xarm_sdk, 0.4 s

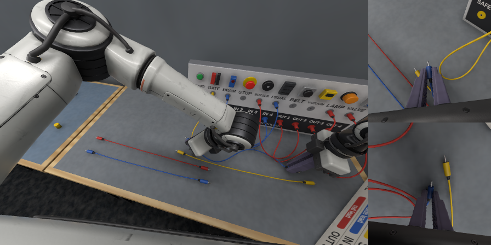R 379 -378 20, 5 10 -99, -93 37 -1, 11. L 417 10 82, 40 37 -84, 68 -74 -1, 12. Base. Head 6 49. Camera 147 8 507, 65 7 -76, 10 -99 0
right.set_servo_cartesian([379.3, -377.9, 19.7, -179.5, 6.5, -111.8])
right.set_gripper_position(76)
left.set_servo_cartesian([417.3, 9.9, 82.2, -179.6, -33.0, 42.3])
left.set_gripper_position(77)
base.move(0.0, 0.0, 0.0)
head.move(5.8, 49.5)

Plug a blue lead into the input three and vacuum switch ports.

right.set_servo_cartesian([387.1, -383.5, 18.9, -179.6, 6.5, -125.3])
right.set_gripper_position(162)
left.set_servo_cartesian([417.2, 10.2, 82.4, -179.6, -33.0, 42.3])
left.set_gripper_position(0)
